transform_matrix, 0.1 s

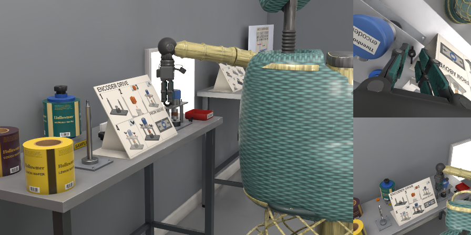R 591 -502 155, 1 1 -100, -12 99 1, 25. Camera 16 1579 519, 24 -95 -21, -97 -25 0
matrix: -0.992 -0.124 0.006 0.591 -0.124 0.992 0.007 -0.502 -0.007 0.007 -1.000 0.155; gripper: 0.025

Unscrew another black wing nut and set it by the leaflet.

matrix: -0.949 0.314 0.009 0.590 0.314 0.949 0.005 -0.502 -0.007 0.007 -1.000 0.162
